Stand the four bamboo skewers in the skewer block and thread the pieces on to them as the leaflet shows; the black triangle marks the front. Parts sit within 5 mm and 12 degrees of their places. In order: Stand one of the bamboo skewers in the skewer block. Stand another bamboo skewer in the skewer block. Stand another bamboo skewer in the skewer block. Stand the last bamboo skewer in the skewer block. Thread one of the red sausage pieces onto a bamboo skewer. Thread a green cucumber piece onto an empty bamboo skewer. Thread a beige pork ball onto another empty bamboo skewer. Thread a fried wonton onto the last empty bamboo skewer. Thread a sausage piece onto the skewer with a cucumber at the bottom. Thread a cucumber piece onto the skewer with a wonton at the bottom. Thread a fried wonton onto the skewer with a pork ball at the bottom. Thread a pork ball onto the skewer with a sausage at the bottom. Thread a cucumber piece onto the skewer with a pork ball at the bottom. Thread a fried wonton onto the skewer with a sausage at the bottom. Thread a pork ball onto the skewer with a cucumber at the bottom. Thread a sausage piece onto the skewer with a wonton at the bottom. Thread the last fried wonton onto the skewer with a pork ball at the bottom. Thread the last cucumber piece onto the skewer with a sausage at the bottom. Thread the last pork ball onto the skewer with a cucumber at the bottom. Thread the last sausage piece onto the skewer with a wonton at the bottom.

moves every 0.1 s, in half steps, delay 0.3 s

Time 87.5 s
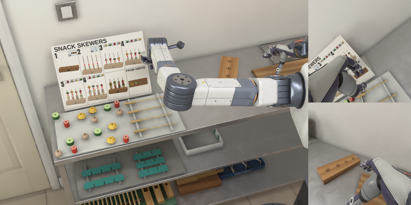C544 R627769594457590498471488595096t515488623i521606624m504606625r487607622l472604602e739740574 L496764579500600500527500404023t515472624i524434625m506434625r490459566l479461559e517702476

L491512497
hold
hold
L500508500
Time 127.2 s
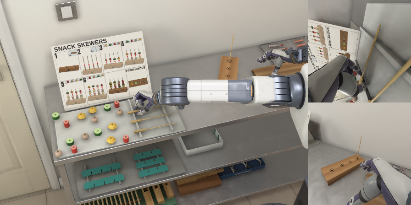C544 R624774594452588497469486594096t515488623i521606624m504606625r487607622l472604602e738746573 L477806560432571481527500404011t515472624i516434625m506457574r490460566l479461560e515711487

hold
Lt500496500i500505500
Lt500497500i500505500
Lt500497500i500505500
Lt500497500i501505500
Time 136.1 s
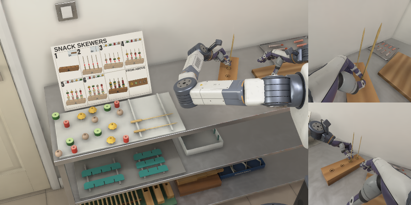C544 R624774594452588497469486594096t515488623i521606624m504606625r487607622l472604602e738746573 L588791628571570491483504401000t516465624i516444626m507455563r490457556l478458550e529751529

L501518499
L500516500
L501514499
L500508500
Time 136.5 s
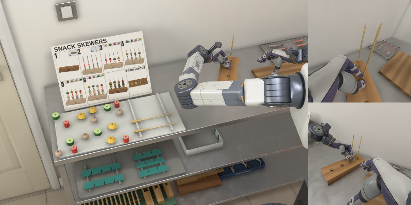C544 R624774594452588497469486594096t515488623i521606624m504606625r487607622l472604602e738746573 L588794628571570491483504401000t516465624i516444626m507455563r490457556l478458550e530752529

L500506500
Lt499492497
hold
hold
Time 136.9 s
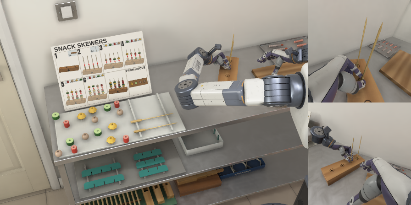C544 R624774594452588497469486594096t515488623i521606624m504606625r487607622l472604602e738746573 L588796628571570491484504401000t516465624i516444626m507455563r490457556l478458550e531753529

Lt500496499i501504499
Lt500500501i500501500
Lt501502500i500498500
Lt500504500i499496500
Lt499508499i499490499m500500502r500501502l500501501
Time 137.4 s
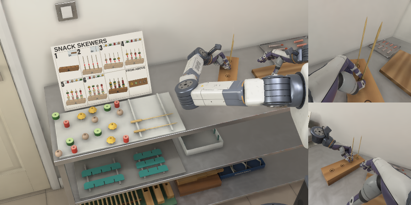C544 R624774594452588497469486594096t515488623i521606624m504606625r487607622l472604602e738746573 L588797628571569491484504401001t516465624i516444626m507455563r490457556l478458550e531753530

Lt498509500i499490499m500502507r500503503l501502505
Lt498509500i499491499m500501505r500501505l500502504
Lt497507501i499498500m500501507r500501503l501502506
Lt497506501i500501501m499500505r500499505
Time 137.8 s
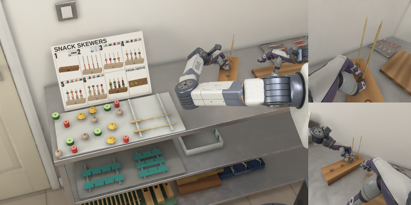C544 R624774594452588497469486594096t515488623i521606624m504606625r487607622l472604602e738746573 L588797628571570491484504401010t517471624i515436625m507455565r490458557l478459552e531753530

Lm499500505r500501505l501501504
Lt496504500i500502500r500501505
Lt496503500
Lm500500501
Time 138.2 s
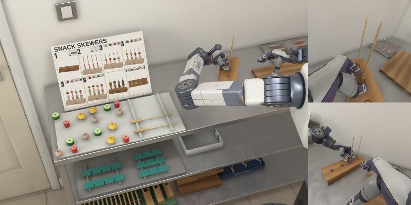C544 R624774594452588497469486594096t515488623i521606624m504606625r487607622l472604602e738746573 L588797628571570491484504401015t516475624i515433626m506456572r490459562l479461558e531753530

Lt496502501
Lt496501501
L490500502
L479494507
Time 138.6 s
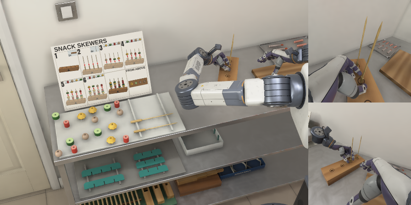C544 R624774594452588497469486594096t515488623i521606624m504606625r487607622l472604602e738746573 L588797628571570491484504401015t516475624i515434625m506456574r490460566l479461559e531753530

L463486512t495501500
L449480512t498499500
L439478499501500501500t502496500
L439478482501500504500
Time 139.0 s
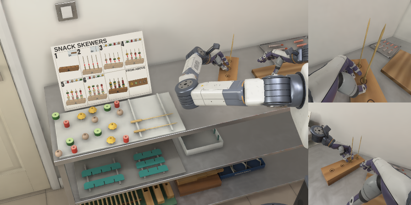C544 R624774594452588497469486594096t515488623i521606624m504606625r487607622l472604602e738746573 L585796629571570491483503401015t513476625i515434625m506456574r490460566l479461559e531753530

L442478471502498510500
L444476463500496514500
L446476455500494520500t501499499
L446476450500492525500
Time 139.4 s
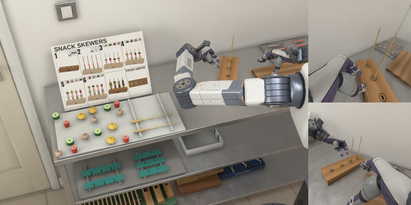C544 R624774594452588497469486594096t515488623i521606624m504606625r487607622l472604602e738746573 L572791627569571491484504401012t514473625i515434625m506456574r490460566l479461559e529751528

L448478444500492528500
L448476441500492531500
L453480440500490534500
L454484438500490534500
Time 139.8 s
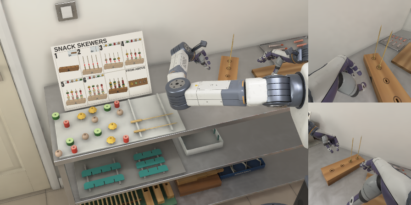C544 R624774594452588497469486594096t515488623i521606624m504606625r487607622l472604602e738746573 L560787617557582495488502401011t515471624i515434625m506456574r490460566l479461559e521741517

L454488438500490534500
L454490438499490535500
L455492440500492534500
L453494443499492533500
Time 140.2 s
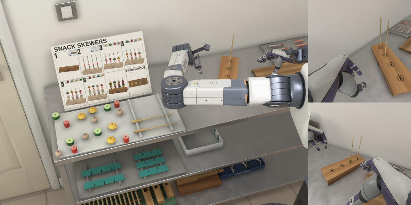C544 R624774594452588497469486594096t515488623i521606624m504606625r487607622l472604602e738746573 L548783604535594499496501400011t515471624i515434625m506456574r490460566l479461559e515726503

L451498447499492530500e505454458
L450498451498492528500
L447500454498492528500
L446504453496492530500
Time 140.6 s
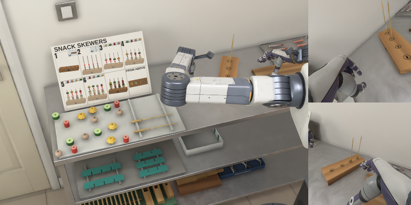C544 R624774594452588497469486594096t515488623i521606624m504606625r487607622l472604602e738746573 L537782591511599500502500400011t515471624i515434625m506456574r490460566l479461559e514712491

L444508451496492530500
L444508451495490528500
L446510450495490528500
L447510448495492531500
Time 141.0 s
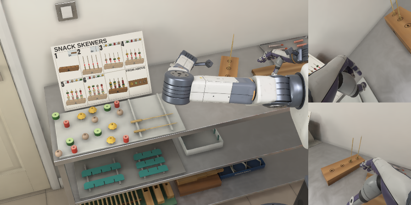C544 R624774594452588497469486594096t515488623i521606624m504606625r487607622l472604602e738746573 L525782581489599499509500400011t515471624i515434625m506456574r490460566l479461559e516703483

L450510451495492531500
L451510453496492530500
L450512454496492527500
L447516454495492526500
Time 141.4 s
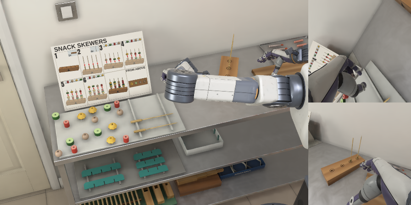C544 R624774594452588497469486594096t515488623i521606624m504606625r487607622l472604602e738746573 L512784570468594494515499401011t515471624i515434625m506456574r490460566l479461559e518697478

L449520455495492526500
L449520458495494526500
L450518462495494523500
L451520464495494520500
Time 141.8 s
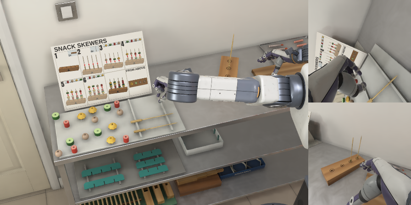C544 R624774594452588497469486594096t515488623i521606624m504606625r487607622l472604602e738746573 L501787559450586488522499402011t515471624i515434625m506456574r490460566l479461559e519695475

L453532465496496518500
L453546465497496517500
L460554475496498513500
L470554485497500509500
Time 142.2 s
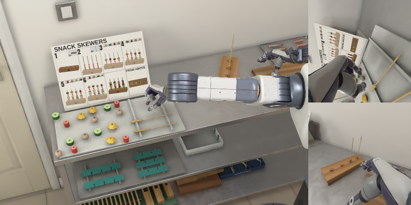C544 R624774594452588497469486594096t515488623i521606624m504606625r487607622l472604602e738746573 L490791551438576483526500403011t515471624i515434625m506456574r490460566l479461559e519696475

L483546495
L493534499
L499520499
hold
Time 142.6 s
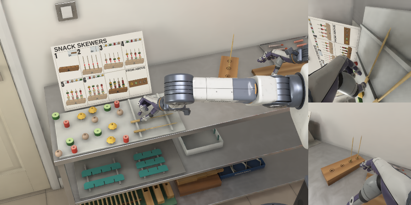C544 R624774594452588497469486594096t515488623i521606624m504606625r487607622l472604602e738746573 L481802546432570481527500404011t515471624i515434625m506456574r490460566l479461559e517701479

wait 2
Lt500496500i500505500
hold
Li501505500
Lt500497500i501506500
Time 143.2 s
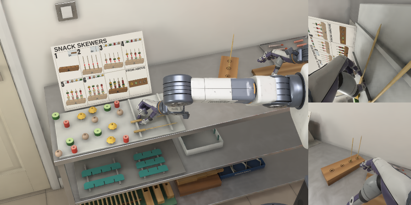C544 R624774594452588497469486594096t515488623i521606624m504606625r487607622l472604602e738746573 L481806546432570481527500404011t515471624i515434625m506456574r490460566l479461559e516704481

Lt500497500i501505500
Li500505500
Lt500497501i500506500
Lt500499500i500504499
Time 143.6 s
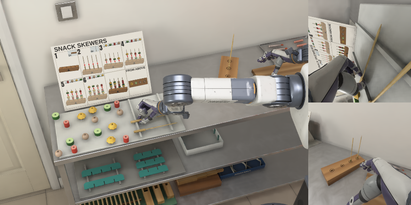C544 R624774594452588497469486594096t515488623i521606624m504606625r487607622l472604602e738746573 L481806546432570481527500404004t515467624i516440626m506456574r490460566l479461559e516704481

Lt501494498i502507497m500500498r500500498l500499499
Lt501492497i502508496m500500497r500500497l501500497
Lt501488496i501508496m500500497
Lt501487497i501510497m500500497r500500497l501500497
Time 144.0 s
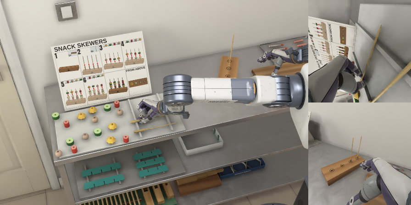C544 R624774594452588497469486594096t515488623i521606624m504606625r487607622l472604602e738746573 L481806546432570481527500404001t515466625i516444627m506456574r490460566l479461559e516704481

Lt501488497i501511497m500500497r500500497
Lt502490498m500500497l500500498
Li502513496m500500497r500500497l500500498
L500498500
